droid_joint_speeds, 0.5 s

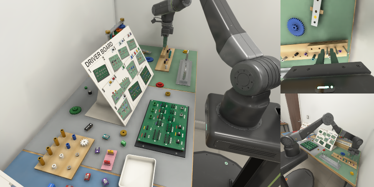R joints 51 65 46 0 69 -51, 442 -574 870, -1 0 -100, 0 -100 0, 18. Torso joints 460. Camera 305 602 1372, 20 -76 -62, -97 -26 1

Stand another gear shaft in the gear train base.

[0.00, 0.01, 0.01, 0.01, -0.03, -0.01, 0.84, 0.000]
